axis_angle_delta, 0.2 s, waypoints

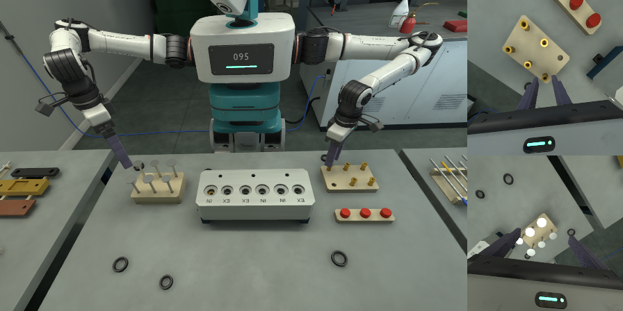R 419 -356 227, 0 0 -100, -71 -71 0, 128. L 292 318 75, 0 0 -100, 78 -63 0, 35. Base. Camera 861 58 664, -70 -11 -71, -9 99 -7

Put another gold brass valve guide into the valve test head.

right position: 0.0 0.0 0.0
left position: 0.0 0.1 -1.3; rotation: 0.36 -0.88 0.31 0.2
base: 0.0 0.0 0.0
